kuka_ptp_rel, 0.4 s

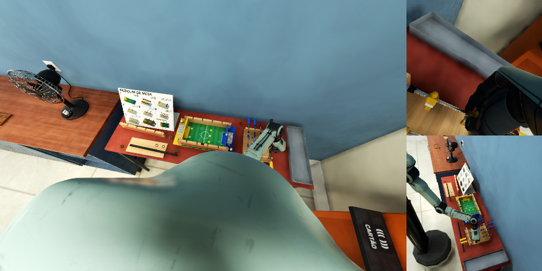R joints 23 26 60 -25 -76 70, 612 -299 87, 1 17 -98, 2 -98 -17, 5, tips 18 44 148, 30 68 150, 8 69 149, -13 51 68. Torso joints 844. Base. Head 20 62. Camera 91 22 985, 44 16 -88, 34 -94 0

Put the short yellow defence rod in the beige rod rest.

PTP_REL {A1 0.03, A2 0.48, A3 -1.34, A4 -0.17, A5 0.51, A6 0.82}
GRIP(0.0)
